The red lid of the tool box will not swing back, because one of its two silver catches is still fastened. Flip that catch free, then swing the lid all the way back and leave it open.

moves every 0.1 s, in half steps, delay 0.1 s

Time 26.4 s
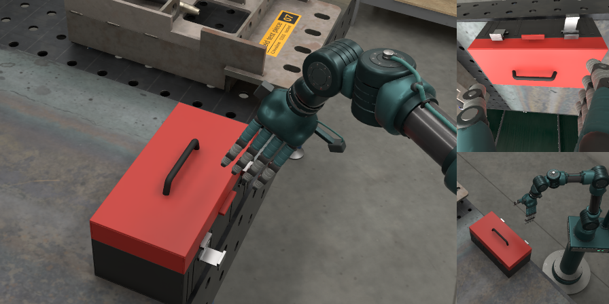C543 R532695466463588528443502418126t500424645i535574647m512574647r488574647l465574647

R489560607459588565500
R489560607453586569500
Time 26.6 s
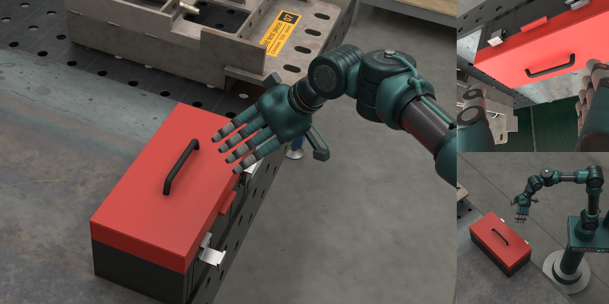C543 R530701477453583530423477441126t500424645i535574647m512574647r488574647l465574647

R489558602447580568500
R490552594441572568500
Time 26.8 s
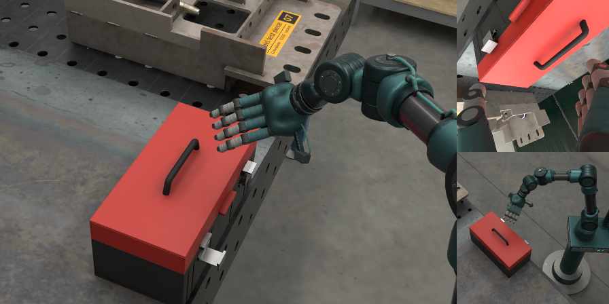C543 R529707487442576530419450471126t500424645i535574647m512574647r488574647l465574647

R490544579443562562500
R494534561450548552500
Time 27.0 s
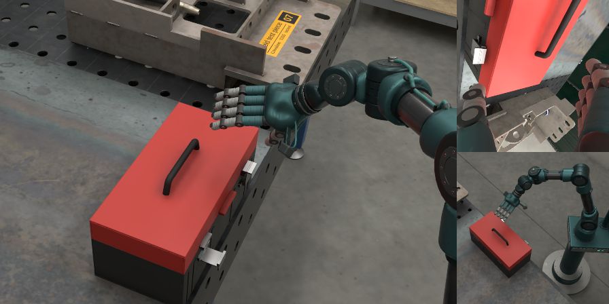C543 R528712496433568530429430501126t500424645i535574647m512574647r488574647l465574647

R496522538464532536500
R500512520480516520500
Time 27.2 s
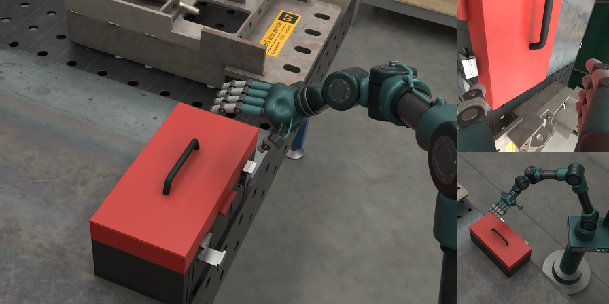C543 R527714500428563529441422520126t500424645i535574647m512574647r488574647l465574647

hold
R500500500500500500500
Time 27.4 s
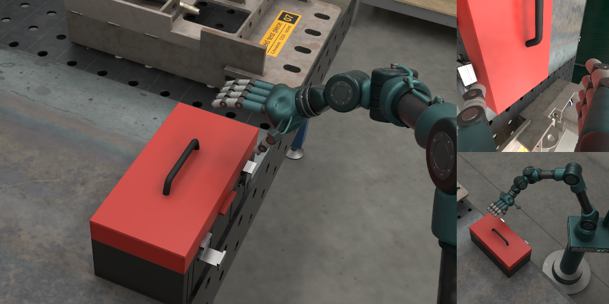C543 R527714501427562529443421523126t500424645i535574647m512574647r488574647l465574647

R500500500
R500502500
R496524500
R488554501
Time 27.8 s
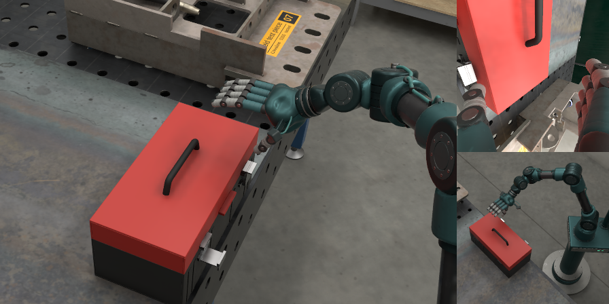C543 R527715501427562529443421523126t500424645i535574647m512574647r488574647l465574647

R488562503
R495552502
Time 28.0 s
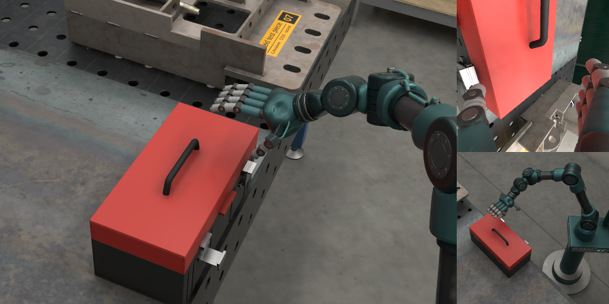C543 R526721501427562529443421523126t500424645i535574647m512574647r488574647l465574647

R505532498
R514520493
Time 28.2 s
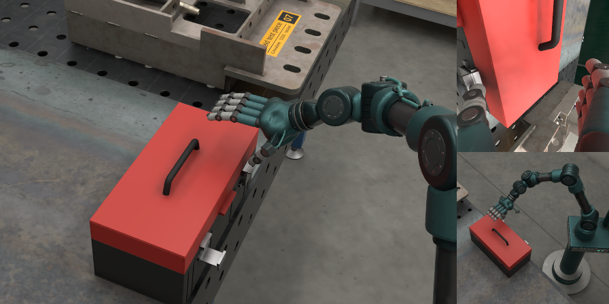C543 R526725501427561529443421523126t500425645i535574647m512574647r488574647l465574647

R519524491501500503500
R522528490
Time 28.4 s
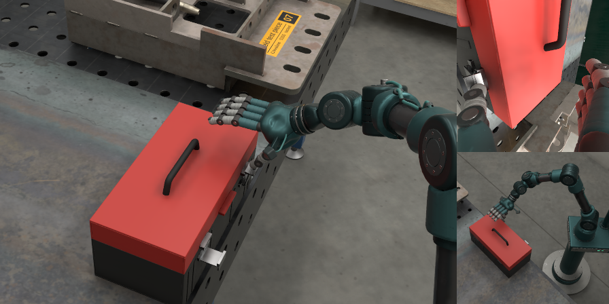C543 R528727501427562529442422523126t500424644i535574647m512574647r488574647l465574647

R524532491502500505500
R521534492502500505500
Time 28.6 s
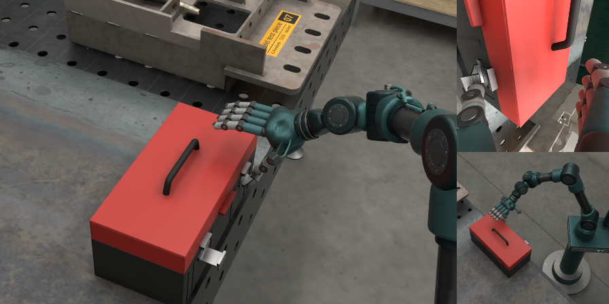C543 R530730499427562530443421523126t500423644i535574647m512574647r488574647l465574647

R519536493502500505500
R512538497502500505500
